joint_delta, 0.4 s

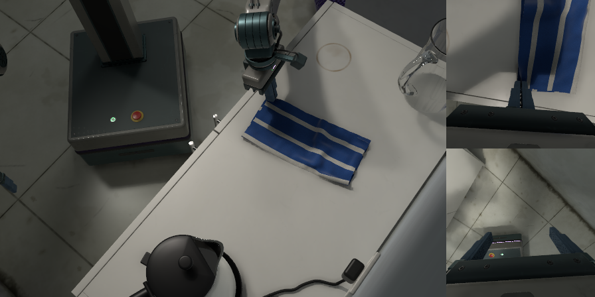R joints 24 0 88 0 -112 0, 600 -240 699, 0 0 -100, 0 -100 0, 110. L joints 12 48 109 43 -107 65, 507 496 826, 15 12 -98, 79 -61 5, 1. Torso joints 660. Camera 1101 413 1839, -42 -4 -91, 10 99 -9

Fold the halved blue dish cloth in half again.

R500500500500500500500 L449611514656681547499
